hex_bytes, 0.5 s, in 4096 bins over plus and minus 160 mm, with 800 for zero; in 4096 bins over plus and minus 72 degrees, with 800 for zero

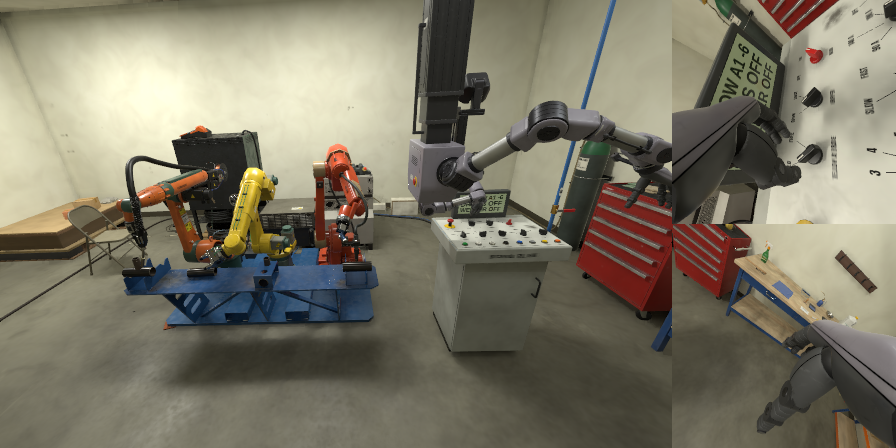R 1023 363 884, 0 100 0, 100 0 -3, 96, tips 15 -12 123, 26 105 124, 5 106 125, -16 106 122, -40 102 103. L 892 730 1752, -20 97 16, -80 -7 -59, 44, tips 15 -17 124, 23 -75 126, 5 -75 125, -11 -40 66, -27 -38 60. Base. Camera 1744, -2 40 92, 100 5 0

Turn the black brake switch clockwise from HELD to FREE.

8008008008008008000008008008008008008008008008008008008008008008008337C69567F18037D595E7F38478118037DA80A8007E780C8008008127FD80E801800800800
